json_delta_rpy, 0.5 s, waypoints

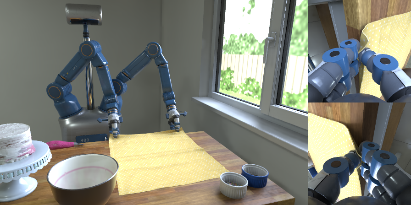R 322 126 22, 68 0 -74, -74 0 -68, 0, tips 0 -8 117, 16 8 120, -16 10 120. L 317 485 21, 68 0 -73, 73 0 68, 0, tips 0 8 117, 16 -8 120, -16 -8 120. Camera 1453 34 469, -94 26 -23, 26 96 1

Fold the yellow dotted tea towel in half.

{"right": {"position": {"x": 7.0, "y": 0.2, "z": 25.2}, "thumb": {"thumb_x": 0.0, "thumb_y": 8.0, "thumb_z": -4.0}, "index": {"index_x": -1.0, "index_y": -3.9, "index_z": -2.0}, "middle": {"middle_x": 0.0, "middle_y": -4.9, "middle_z": -2.0}}, "left": {"position": {"x": 6.2, "y": 0.2, "z": 25.0}, "thumb": {"thumb_x": 0.0, "thumb_y": -8.1, "thumb_z": -3.8}, "index": {"index_x": -0.3, "index_y": 3.1, "index_z": -1.3}, "middle": {"middle_x": 0.5, "middle_y": 2.4, "middle_z": -1.5}}}
